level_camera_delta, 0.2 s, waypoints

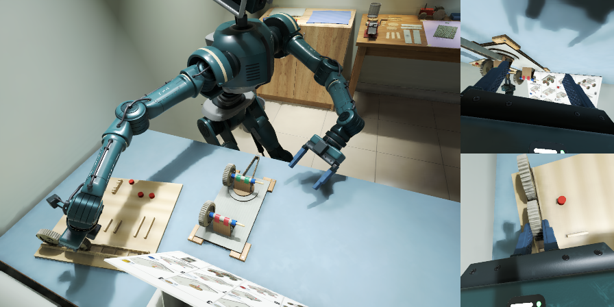R -489 642 361, -56 82 11, 19 0 98, 19. L 180 629 540, -67 62 -40, 51 0 -86, 100. Base. Camera 712, -6 69 72, 100 9 0

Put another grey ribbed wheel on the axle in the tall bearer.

R500500500500500500491 B500500500
